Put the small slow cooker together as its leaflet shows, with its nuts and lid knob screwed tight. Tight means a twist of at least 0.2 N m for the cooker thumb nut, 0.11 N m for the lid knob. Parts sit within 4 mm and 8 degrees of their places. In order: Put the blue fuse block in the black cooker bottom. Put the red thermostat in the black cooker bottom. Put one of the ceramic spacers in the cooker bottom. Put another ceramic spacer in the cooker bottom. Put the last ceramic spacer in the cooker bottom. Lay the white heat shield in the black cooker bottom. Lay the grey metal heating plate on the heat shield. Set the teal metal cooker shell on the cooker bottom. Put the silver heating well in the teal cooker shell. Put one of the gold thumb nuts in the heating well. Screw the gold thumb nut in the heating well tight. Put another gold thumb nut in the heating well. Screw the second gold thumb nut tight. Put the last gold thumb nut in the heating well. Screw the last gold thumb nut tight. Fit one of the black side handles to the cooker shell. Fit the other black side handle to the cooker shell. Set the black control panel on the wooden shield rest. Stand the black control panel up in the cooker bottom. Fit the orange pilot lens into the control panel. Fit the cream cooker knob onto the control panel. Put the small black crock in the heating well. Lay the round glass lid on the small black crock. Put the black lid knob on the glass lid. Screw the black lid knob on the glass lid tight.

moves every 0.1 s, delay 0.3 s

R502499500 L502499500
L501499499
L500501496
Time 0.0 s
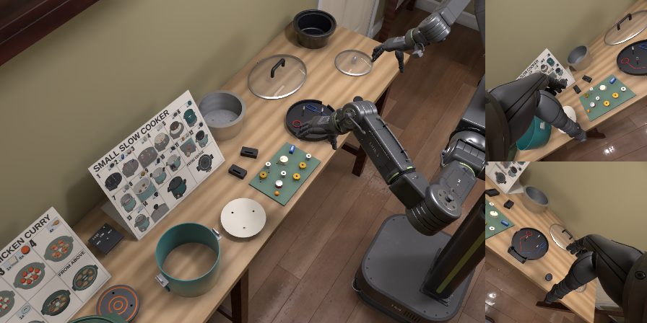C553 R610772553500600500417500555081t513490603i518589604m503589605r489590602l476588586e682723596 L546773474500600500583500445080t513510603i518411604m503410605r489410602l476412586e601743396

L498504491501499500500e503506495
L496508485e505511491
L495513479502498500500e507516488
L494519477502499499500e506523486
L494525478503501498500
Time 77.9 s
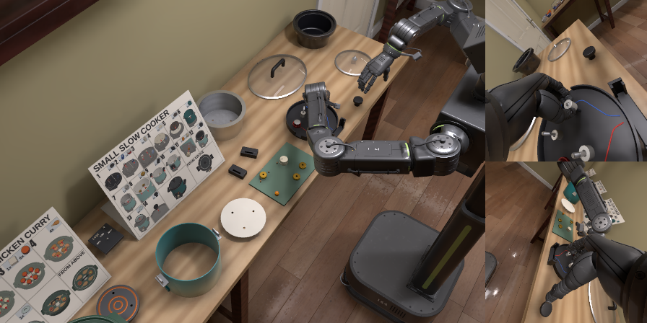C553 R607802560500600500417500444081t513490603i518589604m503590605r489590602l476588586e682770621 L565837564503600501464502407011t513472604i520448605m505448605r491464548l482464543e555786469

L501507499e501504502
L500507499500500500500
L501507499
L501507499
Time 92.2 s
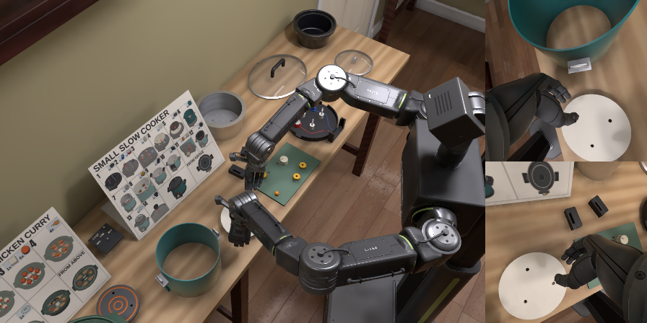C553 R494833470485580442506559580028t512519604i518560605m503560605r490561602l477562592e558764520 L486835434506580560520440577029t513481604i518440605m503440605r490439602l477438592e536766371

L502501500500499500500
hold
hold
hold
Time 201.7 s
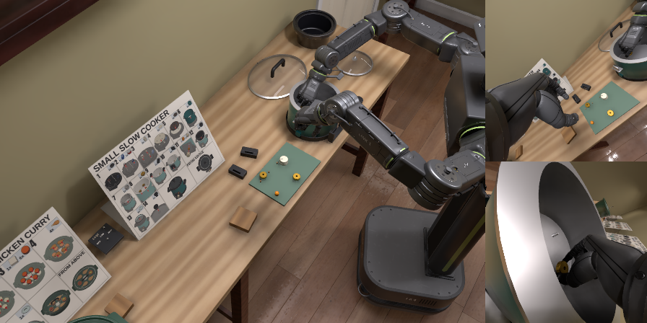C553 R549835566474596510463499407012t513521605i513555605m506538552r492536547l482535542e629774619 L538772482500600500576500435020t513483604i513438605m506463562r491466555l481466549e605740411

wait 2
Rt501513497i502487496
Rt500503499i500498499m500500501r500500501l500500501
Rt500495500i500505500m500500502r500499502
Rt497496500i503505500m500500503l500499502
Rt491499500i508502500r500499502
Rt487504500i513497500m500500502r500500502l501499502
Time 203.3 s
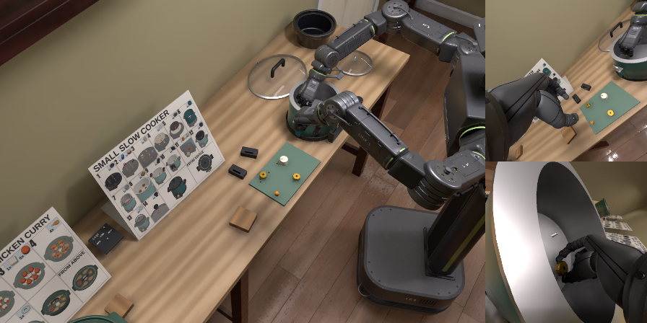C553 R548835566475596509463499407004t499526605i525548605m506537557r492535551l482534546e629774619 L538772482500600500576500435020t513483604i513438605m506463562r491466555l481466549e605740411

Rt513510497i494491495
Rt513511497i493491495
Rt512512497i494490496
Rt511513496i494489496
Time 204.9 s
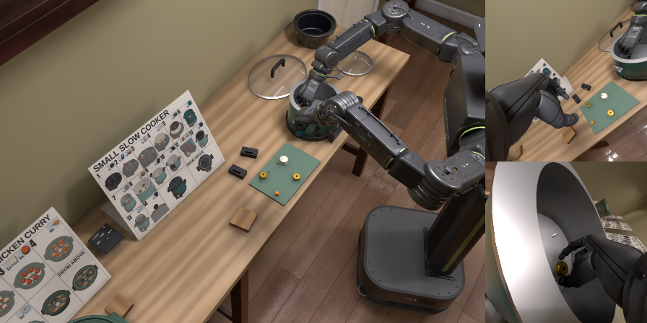C553 R548835565475596509463499407012t499521605i527554606m506537558r492535552l482534546e629774619 L538772482500600500576500435020t513483604i513438605m506463562r491466555l481466549e605740411

Rt512509500i494491497
hold
Rt512509498i494492496
Rt512510498i493491496
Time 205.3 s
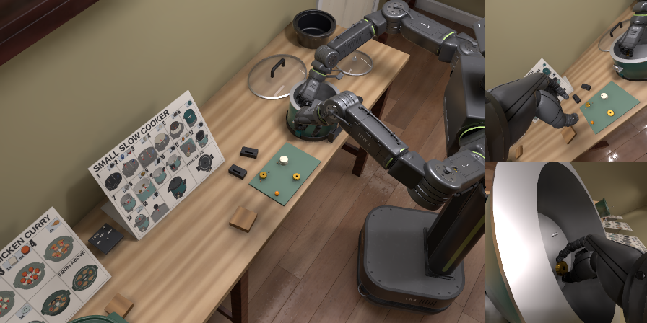C553 R548835566475596509463499407004t500526605i525548605m506537558r492535552l482534546e629774619 L538772482500600500576500435020t513483604i513438605m506463562r491466555l481466549e605740411

Rt513510497
Rt513511497i494491496
Rt512513496i495490495
Rt511514496i495489496
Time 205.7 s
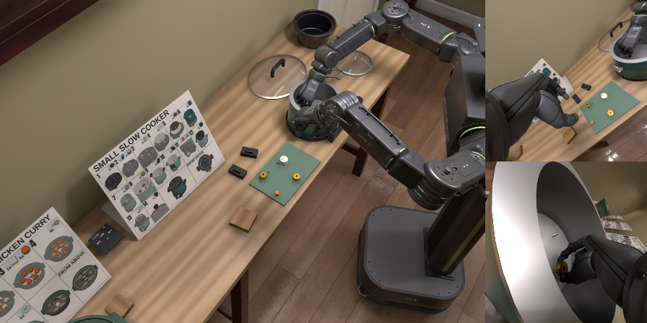C553 R548835565475596509463499407009t504523605i521551605m506537558r492535552l482534546e629774619 L538772482500600500576500435020t513483604i513438605m506463562r491466555l481466549e605740411

Rt510514496
Rt506499500i498502500
Rt504496500i499504500
Rt503495500i500505500
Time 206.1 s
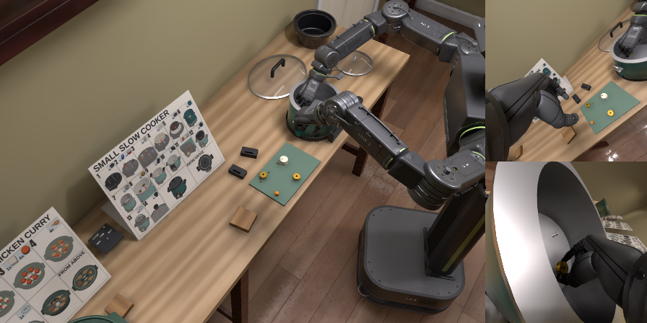C553 R548835566475596510463500407012t510521605i513554605m506537558r492535552l482534546e629774619 L538772482500600500576500435020t513483604i513438605m506463562r491466555l481466549e605740411

Rt497497500i502503500
Rt490500500i509500500
Rt485505500i514496500
Rt486508500i513493500
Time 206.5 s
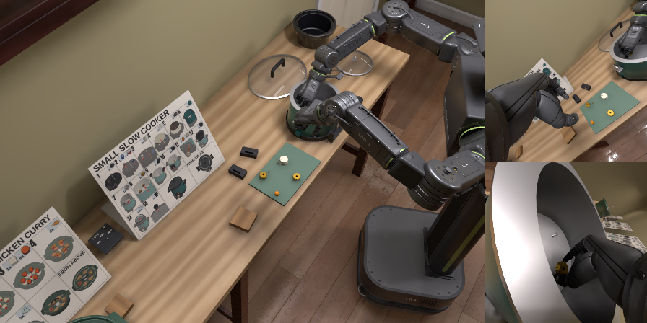C553 R548835565475596509463499407019t513517605i513559605m506537558r492535552l482534546e629774619 L538772482500600500576500435020t513483604i513438605m506463562r491466555l481466549e605740411

Rt493509500i506492499
Rt503511500i498489498
Rt510513499i493487496
Rt513509500i493490497
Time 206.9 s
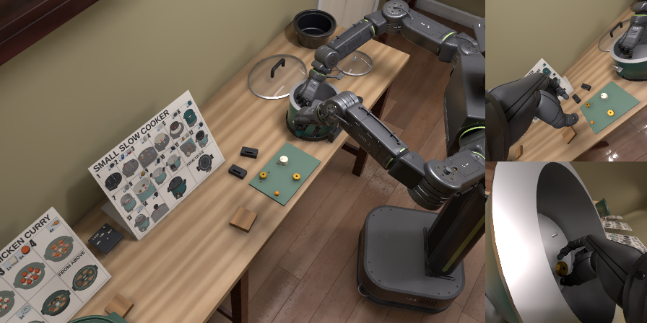C553 R548835565475596509463499407010t497523605i528553605m506537558r492535552l482534546e629774619 L538772482500600500576500435020t513483604i513438605m506463562r491466555l481466549e605740411

hold
Rt512508499
Rt512510498i494491496
Rt512510497
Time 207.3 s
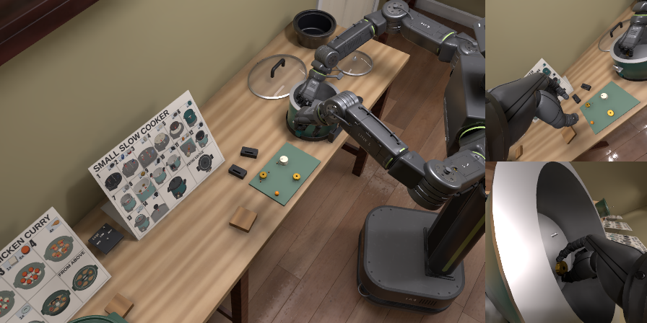C553 R548835565475596509463499407006t501525605i524549605m506537558r492535552l482534546e629774619 L538772482500600500576500435020t513483604i513438605m506463562r491466555l481466549e605740411

Rt511511496i493491495
Rt512512496
Ri495489496
Rt510514496i497488496
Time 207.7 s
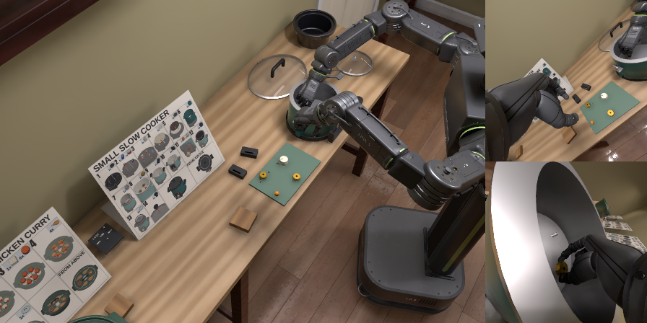C553 R548835565475596509463499407010t506522605i519552605m506537558r492535552l482534546e629774619 L538772482500600500576500435020t513483604i513438605m506463562r491466555l481466549e605740411

Rt506500500i497501500
Rt504498500i498503500
Rt503496500i499505500
Rt499497500i500504500
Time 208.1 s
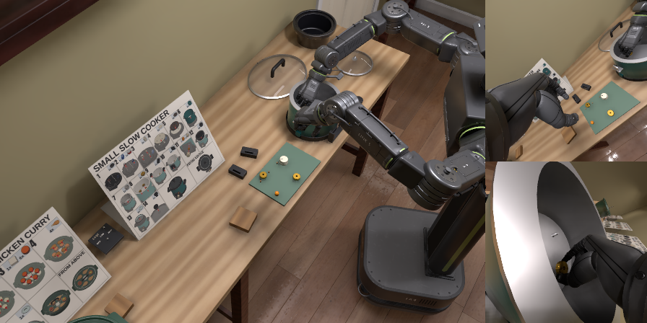C553 R548835566475596510463500407013t511521605i513554605m506537558r492535552l482534546e629774619 L538772482500600500576500435020t513483604i513438605m506463562r491466555l481466549e605740411

Rt493499500i506502500
Rt486503500i512497500
Rt485507500i514493500
Rt490508500i509492500
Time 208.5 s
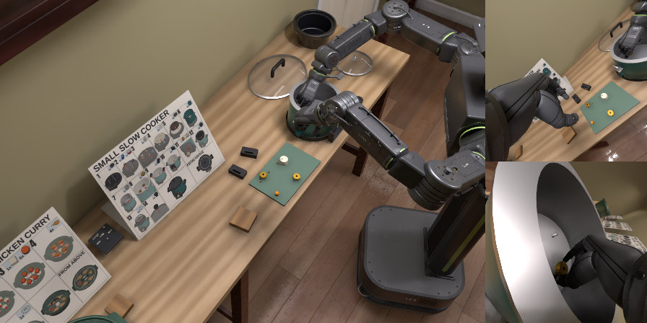C553 R548835565475596509463499407019t511517605i514559605m506537558r492535552l482534546e629774619 L538772482500600500576500435020t513483604i513438605m506463562r491466555l481466549e605740411

Rt500510500i502491499
Rt508513499i495488497
Rt511513499i492487496
Rt512509500i494491497
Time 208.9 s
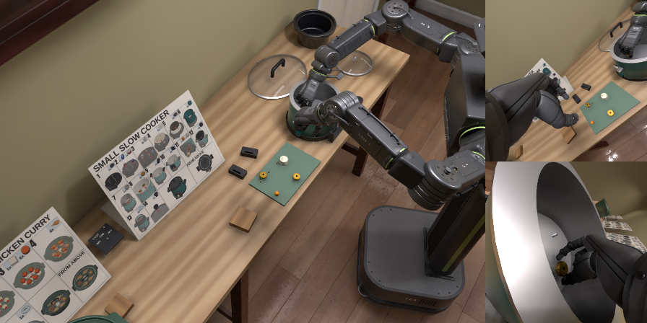C553 R548835565475596509463499407007t497524605i527551605m506537558r492535552l482534546e629774619 L538772482500600500576500435020t513483604i513438605m506463562r491466555l481466549e605740411

Rt512508499i494491496
Ri494491496
Rt512510498i493491496
Rt512510497i493491496
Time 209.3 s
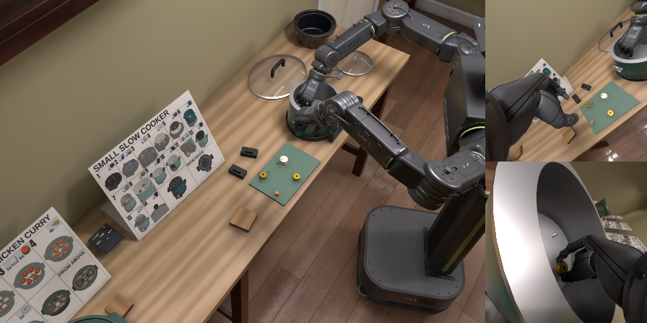C553 R548835565475596509463499407005t501525605i525549605m506537558r492535552l482534546e629774619 L538772482500600500576500435020t513483604i513438605m506463562r491466555l481466549e605740411

Rt512512496
Rt512513496i495489495
R501499500t511514496
Ri498488496
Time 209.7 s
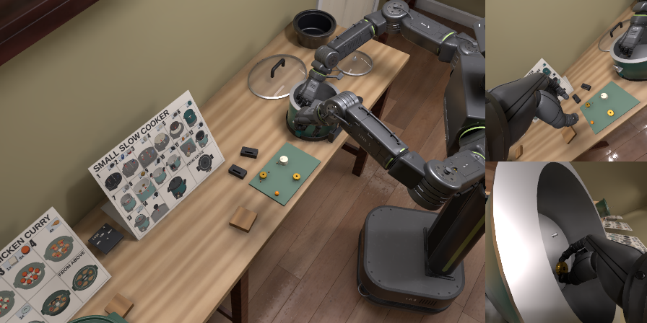C553 R549835565475596509463499407010t506522605i518553606m506537558r492535552l482534546e629774619 L538772482500600500576500435020t513483604i513438605m506463562r491466555l481466549e605740411

Rt505499500i498502500
Rt504496500i499505500
Rt502496500
Rt496497500i504503500
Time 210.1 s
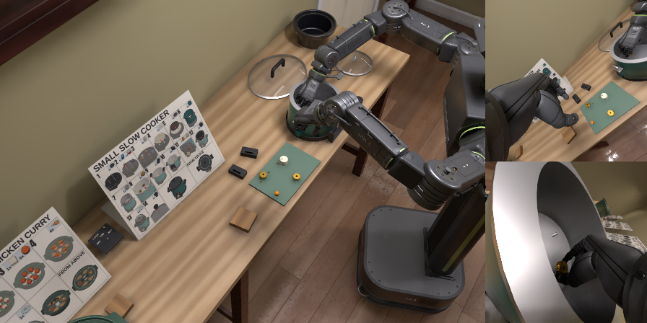C553 R548835566475596510463500407013t512521605i513555606m506537558r492535552l482534546e629774619 L538772482500600500576500435020t513483604i513438605m506463562r491466555l481466549e605740411

Rt488501500i510499500
Rt484505500i514495500
Rt486507500i511493500
Rt495509500i504492499
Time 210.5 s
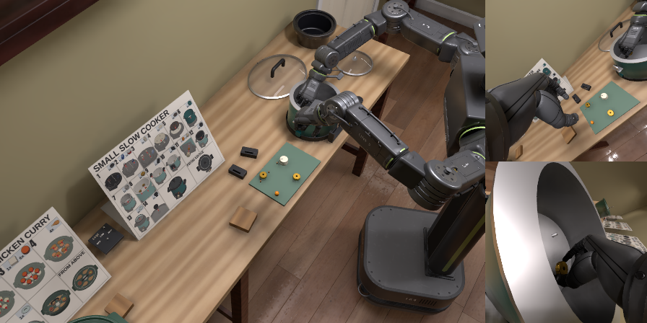C553 R548835565475596509463499407018t506517605i520558606m506537558r492535552l482534546e629774619 L538772482500600500576500435020t513483604i513438605m506463562r491466555l481466549e605740411

Rt505512499i496489497
Rt511514499i493487496
Rt513509499
Ri494491497
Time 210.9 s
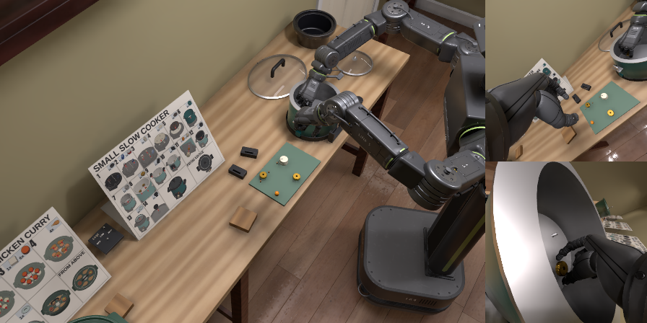C553 R548835565475596509463499407005t498526605i526549605m506537558r492535552l482534546e629774619 L538772482500600500576500435020t513483604i513438605m506463562r491466555l481466549e605740411

Rt512508499
Rt511509498i493491496
Rt511510497i494491496
Rt512511497i494491496
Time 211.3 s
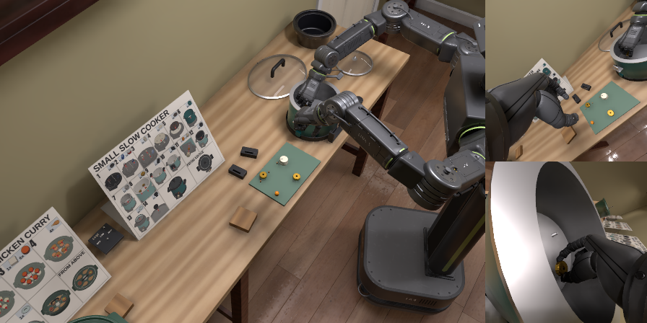C553 R548835565475596509463499407006t503525605i524550605m506537558r492535552l482534546e629774619 L538772482500600500576500435020t513483604i513438605m506463562r491466555l481466549e605740411

Rt512512497i495490496
Rt511513496i495488495
Rt510514496
Rt505500500i497501500
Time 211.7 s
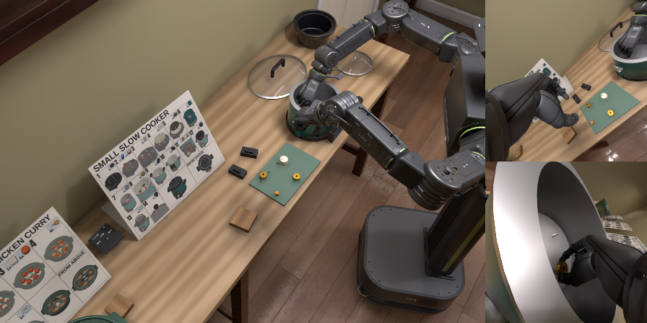C553 R548835566475596509463499407011t507522605i517553606m506537558r492535552l482534546e629774619 L538772482500600500576500435020t513483604i513438605m506463562r491466555l481466549e605740411

Rt504497500i500504500
Rt503496500i500505500
Rt499497500i502504500
Rt491499500i508501500
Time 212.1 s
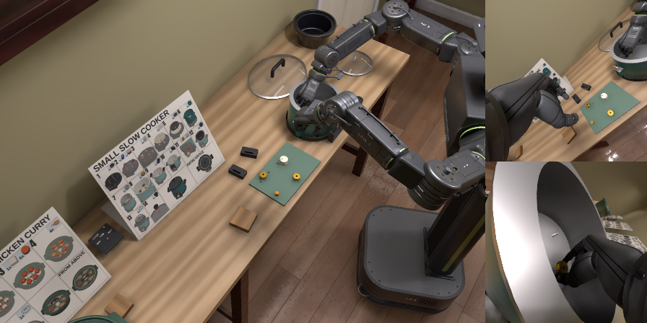C553 R548835566475596510463500407014t513520605i512556606m506537558r492535552l482534546e629774619 L538772482500600500576500435020t513483604i513438605m506463562r491466555l481466549e605740411

Rt485503500i513496500
Rt484507500i513493500
Rt491509500i507492500
Rt501511500i499490499
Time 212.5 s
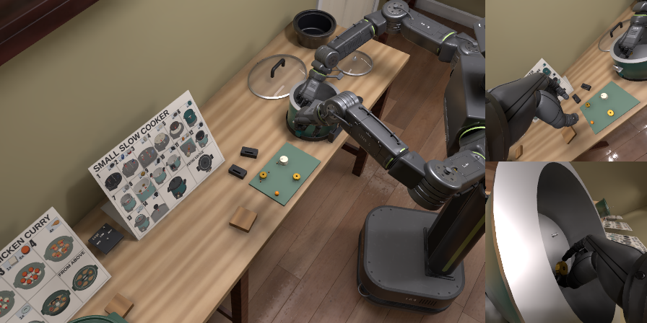C553 R548835565475596509463499407018t506517605i520558606m506537558r492535552l482534546e629774619 L538772482500600500576500435020t513483604i513438605m506463562r491466555l481466549e605740411

Rt509513499i493487496
Rt511513499i493487496
Rt512508499i494491496
Rt512508499
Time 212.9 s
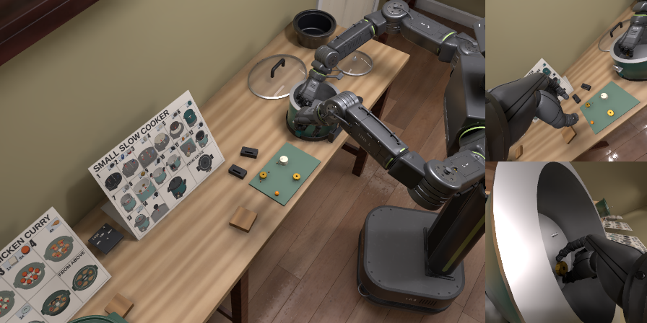C553 R548835566475596509463499407004t498526605i526549605m506537558r492535552l482534546e629774619 L538772482500600500576500435020t513483604i513438605m506463562r491466555l481466549e605740411

Rt513508499i494491496
Rt512509498i494491496
Rt512511497i493491496
Rt512512496
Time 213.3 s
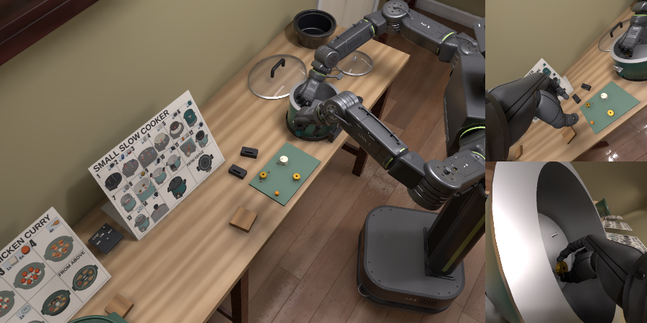C553 R548835565475596509463499407007t503524605i523550605m506537558r492535552l482534546e629774619 L538772482500600500576500435020t513483604i513438605m506463562r491466555l481466549e605740411

Rt512513496i495489495
hold
Ri498487496
Rt505498500i498502500
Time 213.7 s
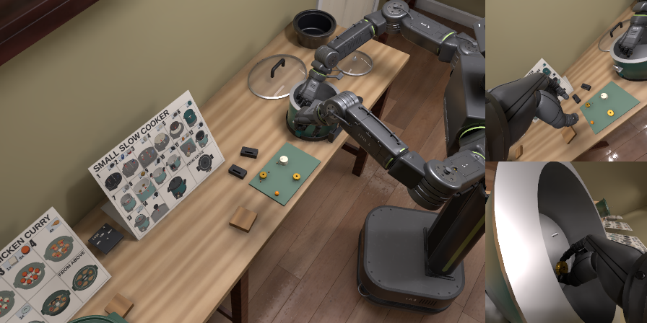C553 R548835566475596509463500407011t508522605i517554606m506537558r492535552l482534546e629774619 L538772482500600500576500435020t513483604i513438605m506463562r491466555l481466549e605740411

Rt504495500i498505500
Rt502495500
Rt495498500i505503500
R501500500t488502500i512498500
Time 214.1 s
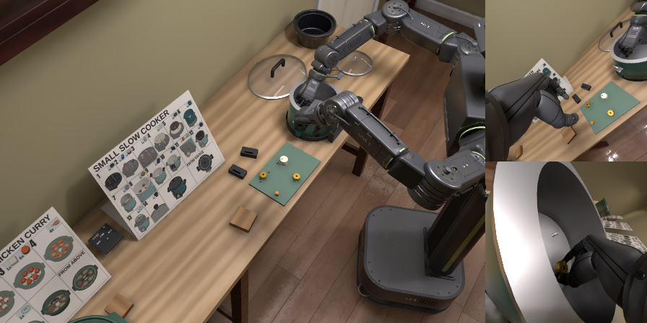C553 R548835566475596510463500407015t513519605i513556605m506537558r492535552l482534546e629774619 L538772482500600500576500435020t513483604i513438605m506463562r491466555l481466549e605740411

Rt485506500i515494500
Rt488508500i510492500
Rt497510500i502491499
Rt506512499i495489497
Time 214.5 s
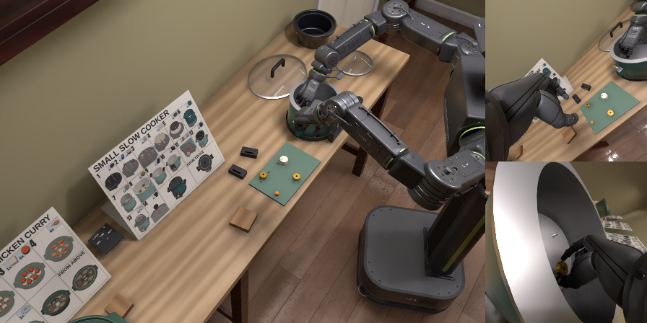C553 R548835565475596509463499407016t503519605i524557606m506537558r492535552l482534546e629774619 L538772482500600500576500435020t513483604i513438605m506463562r491466555l481466549e605740411

Rt511514499i493487496
Rt512509500i494491497
Rt512508499
Ri494491496
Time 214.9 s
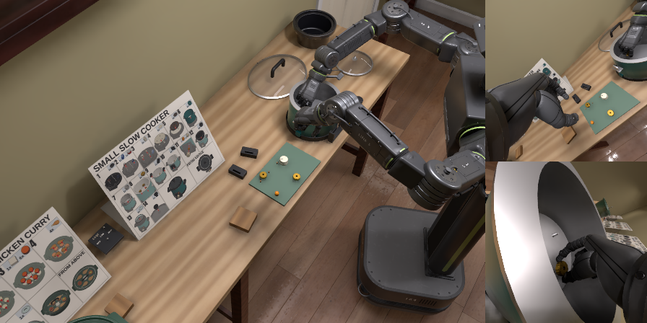C553 R548835566475596509463499407004t499526605i526549605m506537558r492535552l482534546e629774619 L538772482500600500576500435020t513483604i513438605m506463562r491466555l481466549e605740411

Rt512509498i493491496
Rt511510497
Rt512511497i494491496
Rt512513496i495489495
